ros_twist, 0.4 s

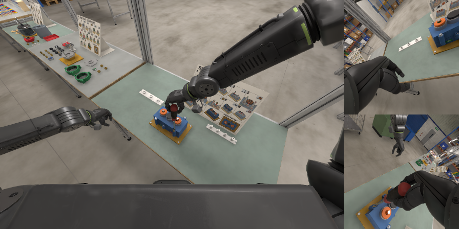R 416 -9 1149, 0 1 -100, 35 94 0, 22, tips 13 22 104, 20 58 105, 5 56 105, -8 36 47, -18 35 43. L 421 324 1042, 0 0 -100, -99 17 0, 10, tips 13 -24 105, 13 -56 106, 5 -37 62, -9 -34 55, -18 -33 50. Base. Head 0 56. Camera 125 2 1551, 56 0 -83, 0 -100 0

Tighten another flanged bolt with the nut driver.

right_twist: {linear: {x: -0.002, y: 0.002, z: -0.001}, angular: {x: 0.00, y: 0.00, z: 0.00}}
right_gripper: {position: 0.007}
right_thumb: {thumb_x: 0.000, thumb_y: -0.002, thumb_z: 0.003}
right_index: {index_x: 0.000, index_y: 0.003, index_z: 0.000}
right_middle: {middle_x: 0.000, middle_y: 0.003, middle_z: 0.000}
right_ring: {ring_x: 0.000, ring_y: 0.000, ring_z: 0.000}
right_little: {little_x: 0.000, little_y: 0.000, little_z: 0.000}
left_twist: {linear: {x: 0.000, y: 0.000, z: 0.000}, angular: {x: 0.00, y: 0.00, z: 0.00}}
left_gripper: {position: 0.010}
left_thumb: {thumb_x: 0.000, thumb_y: 0.000, thumb_z: 0.000}
left_index: {index_x: 0.000, index_y: 0.000, index_z: 0.000}
left_middle: {middle_x: 0.000, middle_y: 0.000, middle_z: 0.000}
left_ring: {ring_x: 0.000, ring_y: 0.000, ring_z: 0.000}
left_little: {little_x: 0.000, little_y: 0.000, little_z: 0.000}
cmd_vel: {linear: {x: 0.000, y: 0.000}, angular: {z: 0.000}}
head: {pan: 0.00, tilt: 0.00}
